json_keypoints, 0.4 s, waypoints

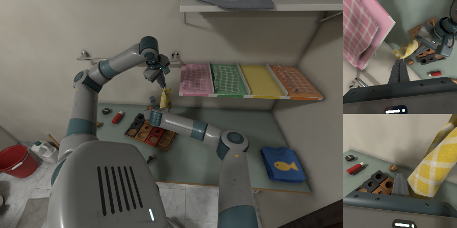R 590 402 169, 59 59 -56, 71 -71 0, 0. L 621 359 348, 38 12 -92, -92 11 -37, 2. Base. Camera 83 -110 834, 56 44 -71, 59 -80 -3
{"right": {"points": [519.5, 331.3, 236.3, 582.7, 409.0, 169.5, 596.9, 394.9, 169.5]}, "left": {"points": [574.8, 344.4, 457.8, 610.4, 359.8, 343.7, 631.0, 357.3, 352.0]}, "base": [0.0, 0.0, 0.000]}

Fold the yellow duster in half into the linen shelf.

{"right": {"points": [519.8, 331.5, 237.4, 582.6, 408.8, 169.8, 596.8, 394.7, 169.8]}, "left": {"points": [575.8, 344.2, 458.7, 610.6, 359.6, 344.4, 630.0, 357.2, 351.9]}, "base": [0.0, 0.0, 0.001]}
